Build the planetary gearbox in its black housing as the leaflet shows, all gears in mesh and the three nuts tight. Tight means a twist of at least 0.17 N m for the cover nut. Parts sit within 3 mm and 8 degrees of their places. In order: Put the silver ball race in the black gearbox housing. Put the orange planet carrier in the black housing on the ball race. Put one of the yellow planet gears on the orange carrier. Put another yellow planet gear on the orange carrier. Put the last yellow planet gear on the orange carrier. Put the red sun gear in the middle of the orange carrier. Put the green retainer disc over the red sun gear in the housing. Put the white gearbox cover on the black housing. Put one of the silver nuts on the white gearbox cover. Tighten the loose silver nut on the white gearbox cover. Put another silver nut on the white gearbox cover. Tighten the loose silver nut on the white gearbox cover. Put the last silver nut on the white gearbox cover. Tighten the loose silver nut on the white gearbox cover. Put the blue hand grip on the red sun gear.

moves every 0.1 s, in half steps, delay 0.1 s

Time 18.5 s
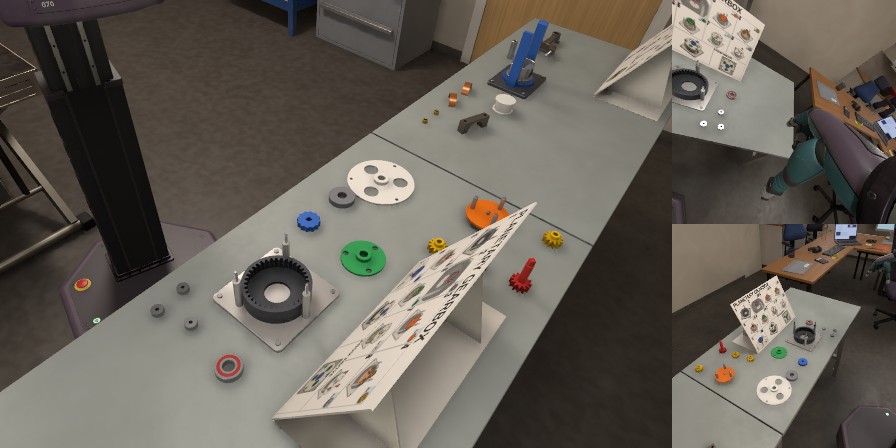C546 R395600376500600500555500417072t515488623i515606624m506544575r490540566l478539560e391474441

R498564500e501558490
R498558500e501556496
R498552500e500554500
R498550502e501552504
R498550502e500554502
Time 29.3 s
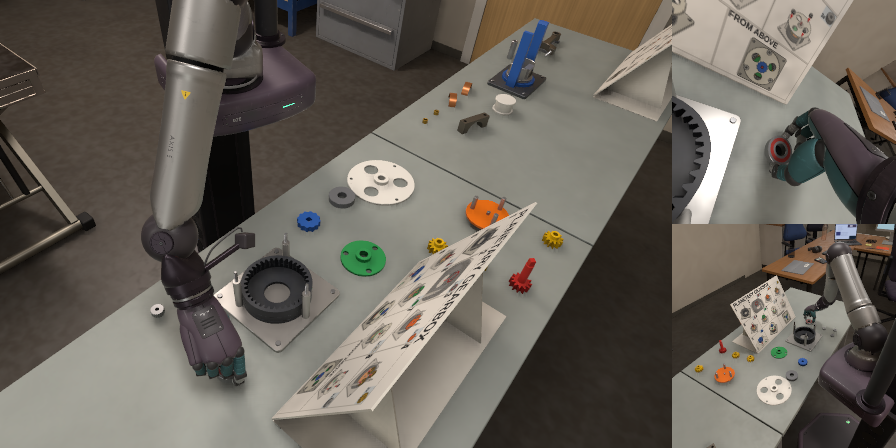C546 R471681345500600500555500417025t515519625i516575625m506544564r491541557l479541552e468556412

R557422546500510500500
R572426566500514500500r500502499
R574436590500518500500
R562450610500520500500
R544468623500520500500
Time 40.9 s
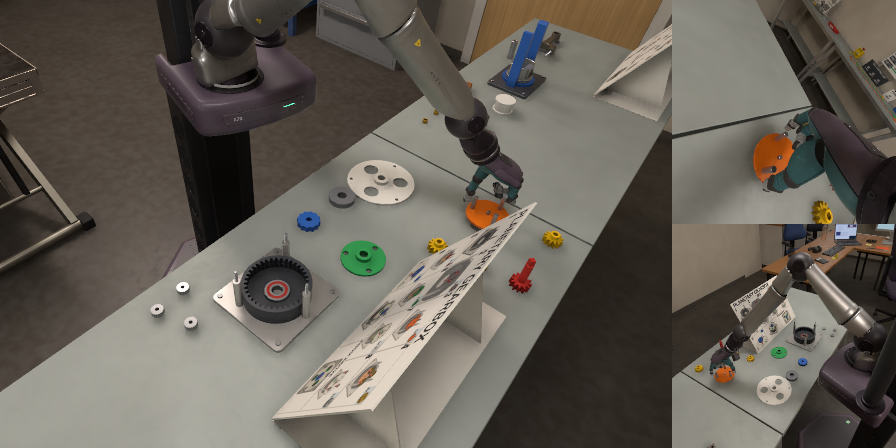C546 R599673444500600500600500501057t515497625i515595626m506544574r490540566l479539559e511557436

Rt500503500i500501500
Rt500502500i500497500m500500499r500500499
R498498500t500509500i500490500m500500497r500500497l500500498
Rt500515500i501484500
Rm500500497r500500497l501500497
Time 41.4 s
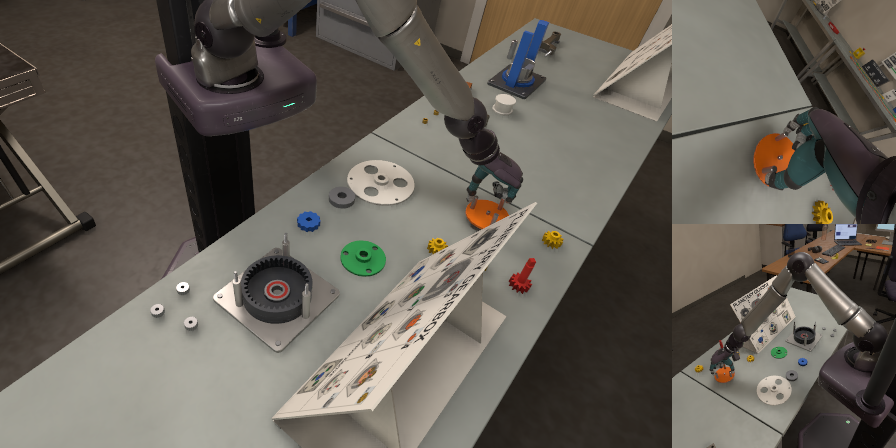C546 R599673444500600500600500501046t515505625i515588626m506544573r490540565l479539559e511557437

Rt501517499i501484499m500500497r500500497
Rt501517499m500500497r500500497l501500498
Rm500500497r500500497l500500498
Rm500500497r500500497l500500498
hold
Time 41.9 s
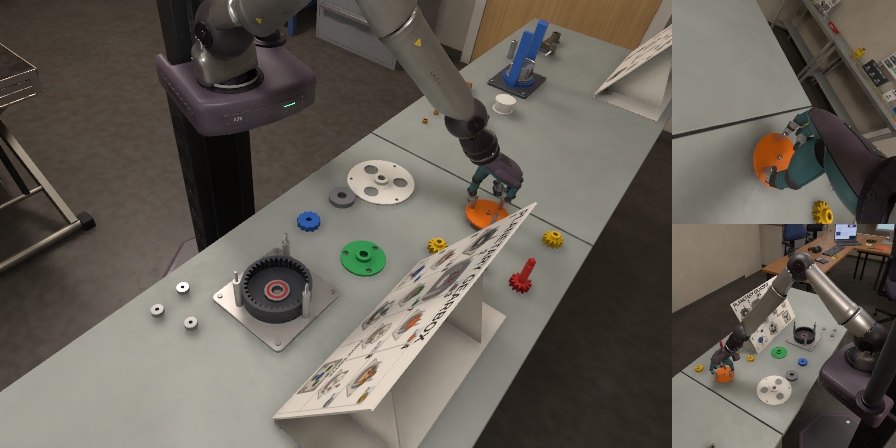C546 R599673444500600500600500501045t515506625i515587626m506544568r490540560l479540555e511557437

R496486501m500500497r500501498l500501498
R494464499498500500500
R482442488496502501500
R468426472496506503500m500501498r499501499l500501499
R447420455496510503500
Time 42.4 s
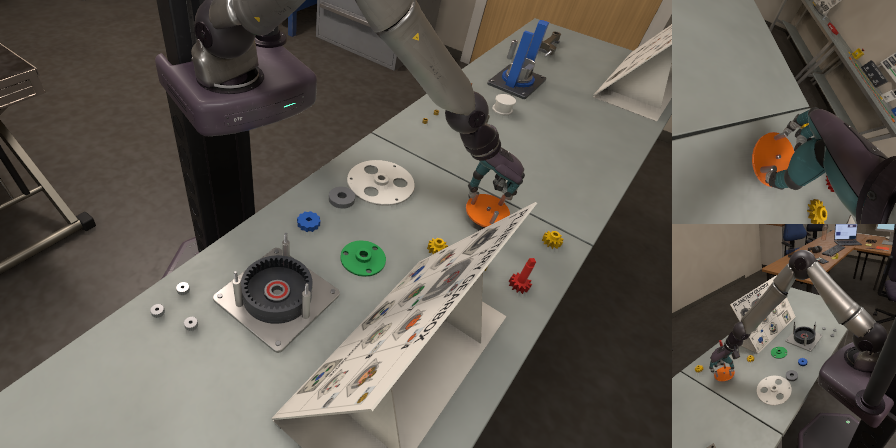C546 R598669444500600499600500500045t515506625i515587626m506544564r491541558l479541552e509554436

R429418442496512503500
R413420432494514503500r500501499
R402426425495516505500
R396432422497518505500e392450491
R390438421496520503500e392456495
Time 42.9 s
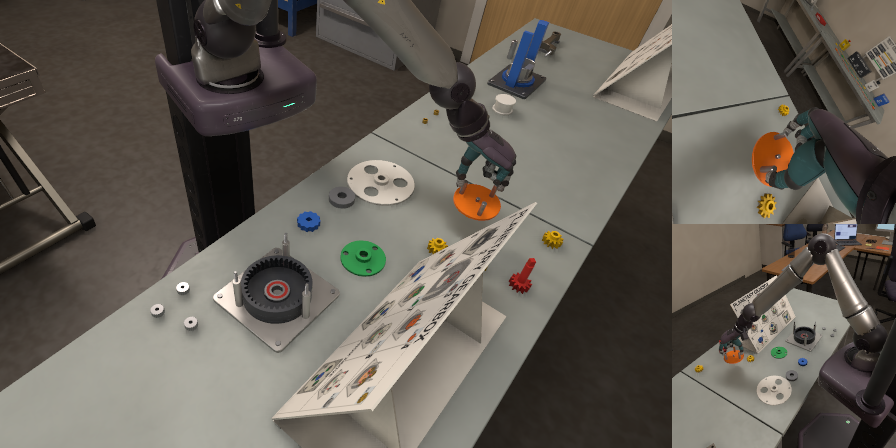C546 R584653432498600496600502492045t516506625i515587626m506545563r490542556l478541551e491542435

R388444423496520503500
R384448426496522503500
R383454430496522503500
R379460433496524503500
R375466433494524501500
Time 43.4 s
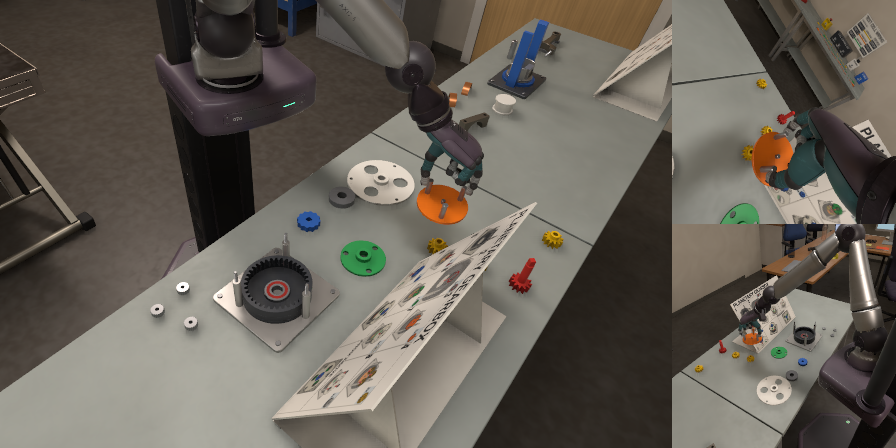C546 R561642416495600494597503477045t516506625i515587626m506545563r490542556l478541551e469533437

R371472436494524501500
R370478438494524501500
R366484441496524503500
R366490443496524503500
R365498445496522503500
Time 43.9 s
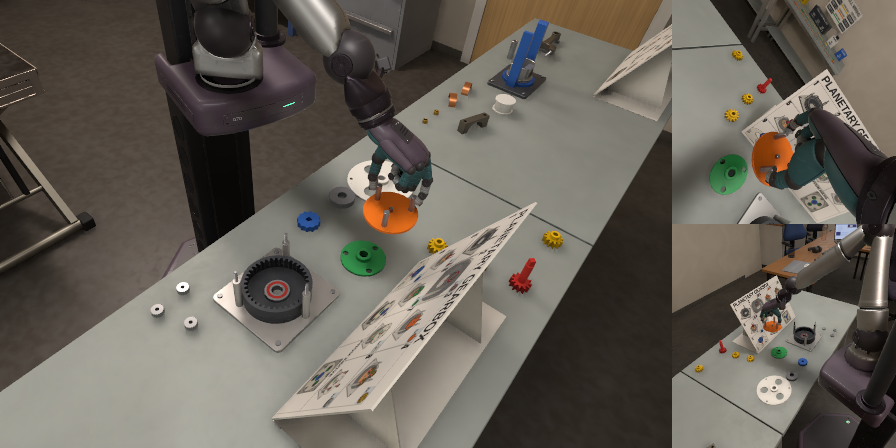C546 R535636402494599491592502460045t516506625i515587626m506545563r490542556l478541551e451527445

R367508446494522501500
R368520452494522501500
R373536460494520501500
R380554465494518503500
R397574470494516503500
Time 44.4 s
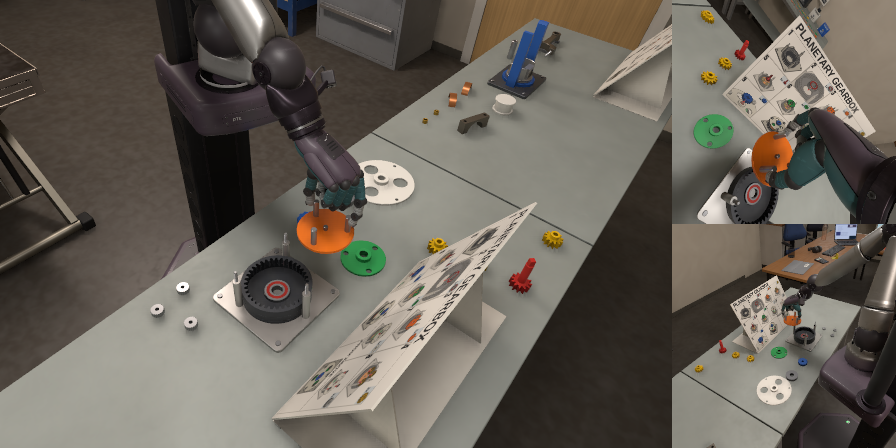C546 R507639391492599489584501446045t516506625i515587626m506545563r490542556l478541551e438526451

R418588479494514503500
R444592488494512503500
R464586491494510503500
R479572493
R490558497496504503500
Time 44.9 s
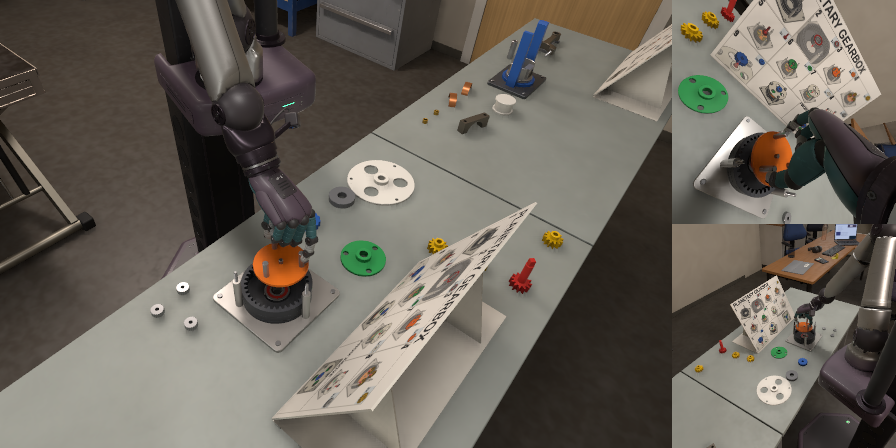C546 R491656387489599487578500438045t516506625i515587626m506545563r490542556l478541551e446528443

R494540501
hold
R498508502
hold
hold
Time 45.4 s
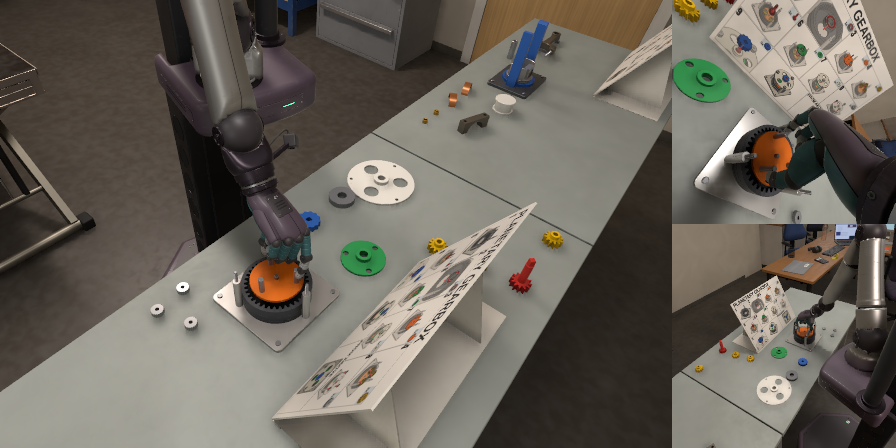C546 R490664386488598486577500437045t516506625i515587626m506545563r490542556l478541551e453532436

hold
hold
hold
Rt499516499r500501499
R501498504
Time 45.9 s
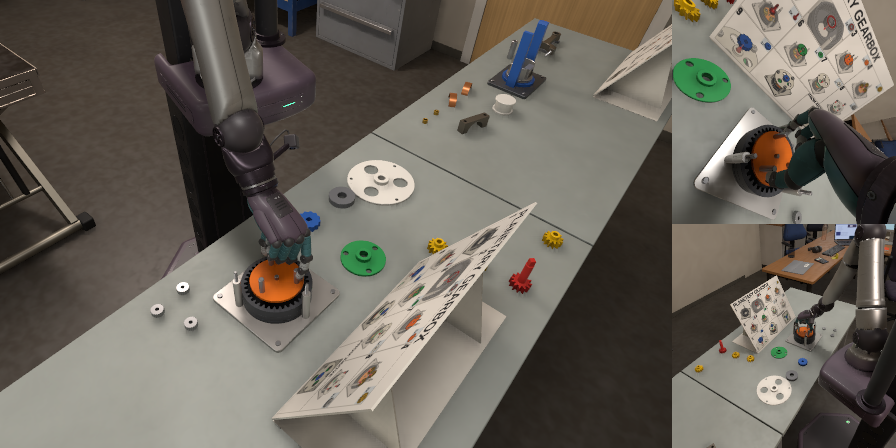C546 R490665386488598486577500437045t516506625i515587626m506545563r490542556l478541551e454532436

hold
hold
hold
hold
R498502500498502500500
R500504502498504500500
